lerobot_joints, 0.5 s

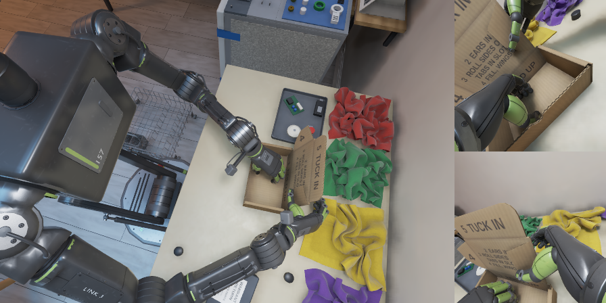R joints 46 23 -52 74 66 -31 50, 620 -4 909, 3 85 -53, 100 -5 -3, 68, tips 18 2 124, 21 85 125, 4 86 125, -12 86 122, -27 88 109. L joints 26 18 -40 101 14 -73 27, 501 69 818, 3 -2 -100, -96 29 -4, 45, tips 16 -19 124, 21 -80 126, 4 -79 126, -12 -80 122, -27 -82 109. Torso joints 444. Base. Camera 423 -176 1615, -8 36 -93, 98 18 -1
{"right_j1.pos": 45.8, "right_j2.pos": 23.3, "right_j3.pos": -51.5, "right_j4.pos": 74.1, "right_j5.pos": 65.6, "right_j6.pos": -30.7, "right_j7.pos": 50.3, "right_grip.pos": 71, "right_thumb_x.pos": 18.4, "right_thumb_y.pos": 2.1, "right_thumb_z.pos": 124.0, "right_index_x.pos": 20.6, "right_index_y.pos": 85.5, "right_index_z.pos": 125.1, "right_middle_x.pos": 3.8, "right_middle_y.pos": 85.5, "right_middle_z.pos": 125.3, "right_ring_x.pos": -12.2, "right_ring_y.pos": 85.8, "right_ring_z.pos": 121.7, "right_little_x.pos": -27.3, "right_little_y.pos": 88.3, "right_little_z.pos": 109.3, "left_j1.pos": 25.6, "left_j2.pos": 18.1, "left_j3.pos": -39.7, "left_j4.pos": 101.0, "left_j5.pos": 14.4, "left_j6.pos": -72.9, "left_j7.pos": 26.9, "left_grip.pos": 47, "left_thumb_x.pos": 15.7, "left_thumb_y.pos": -18.9, "left_thumb_z.pos": 123.7, "left_index_x.pos": 21.3, "left_index_y.pos": -79.5, "left_index_z.pos": 125.5, "left_middle_x.pos": 3.5, "left_middle_y.pos": -79.1, "left_middle_z.pos": 125.6, "left_ring_x.pos": -12.4, "left_ring_y.pos": -79.6, "left_ring_z.pos": 121.7, "left_little_x.pos": -27.3, "left_little_y.pos": -81.7, "left_little_z.pos": 109.1, "t1.pos": 444.1, "forward.pos": 0.0, "left.pos": 0.0, "turn_left.pos": 0.0}

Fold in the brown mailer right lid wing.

{"right_j1.pos": 40.9, "right_j2.pos": 28.6, "right_j3.pos": -50.8, "right_j4.pos": 86.2, "right_j5.pos": 56.2, "right_j6.pos": -31.8, "right_j7.pos": 61.1, "right_grip.pos": 59, "right_thumb_x.pos": 14.2, "right_thumb_y.pos": 14.7, "right_thumb_z.pos": 123.9, "right_index_x.pos": 20.6, "right_index_y.pos": 85.6, "right_index_z.pos": 125.1, "right_middle_x.pos": 3.8, "right_middle_y.pos": 85.7, "right_middle_z.pos": 125.3, "right_ring_x.pos": -12.1, "right_ring_y.pos": 86.0, "right_ring_z.pos": 121.7, "right_little_x.pos": -27.2, "right_little_y.pos": 88.3, "right_little_z.pos": 109.3, "left_j1.pos": 25.0, "left_j2.pos": 18.2, "left_j3.pos": -39.9, "left_j4.pos": 101.0, "left_j5.pos": 13.7, "left_j6.pos": -72.2, "left_j7.pos": 27.2, "left_grip.pos": 52, "left_thumb_x.pos": 16.0, "left_thumb_y.pos": -13.5, "left_thumb_z.pos": 124.9, "left_index_x.pos": 21.4, "left_index_y.pos": -79.9, "left_index_z.pos": 125.8, "left_middle_x.pos": 3.5, "left_middle_y.pos": -79.2, "left_middle_z.pos": 125.6, "left_ring_x.pos": -12.3, "left_ring_y.pos": -79.1, "left_ring_z.pos": 121.6, "left_little_x.pos": -27.4, "left_little_y.pos": -81.9, "left_little_z.pos": 109.1, "t1.pos": 443.3, "forward.pos": 0.0, "left.pos": 0.0, "turn_left.pos": 0.0}
